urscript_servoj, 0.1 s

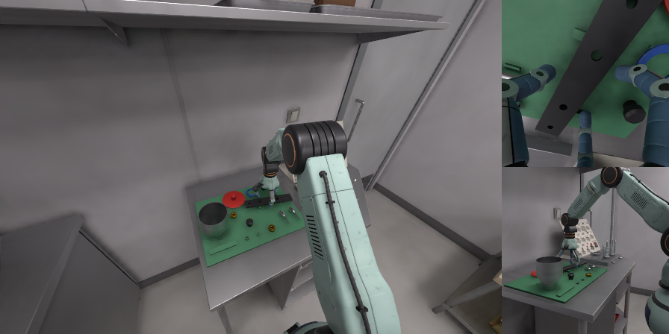R joints 20 36 88 3 49 -5, 512 -191 41, 0 0 -100, 96 -29 0, 79, tips 0 -48 147, 41 24 146, -41 24 146. Torso joints 280. Base. Camera 48 167 665, 70 -39 -60, -49 -87 0
servoj([0.3490, 0.6328, 1.5322, 0.0606, 0.8570, -0.0881])
rq_move(113)
set_thumb([0.000, -0.048, 0.147])
set_index([0.041, 0.024, 0.146])
set_middle([-0.041, 0.024, 0.146])
set_torso([0.280])
set_base([0.000, 0.000, 0.0000])

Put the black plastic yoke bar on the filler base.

servoj([0.3487, 0.6419, 1.5348, 0.0613, 0.8444, -0.0890])
rq_move(112)
set_index([0.042, 0.024, 0.146])
